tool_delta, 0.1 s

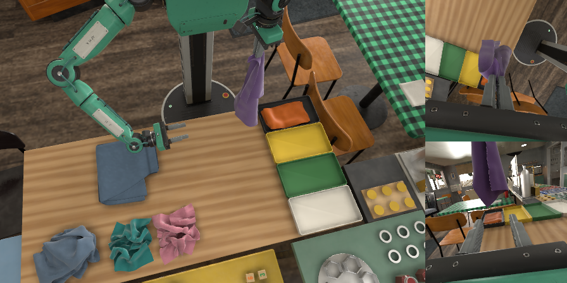R -83 1089 536, 97 -9 24, 24 -1 -97, 44. L 158 675 599, 0 100 0, -41 0 91, 3. Base. Camera 1293, 3 91 41, 100 -3 0

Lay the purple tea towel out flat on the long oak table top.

R500500500 L501501500500500483501 B500500500
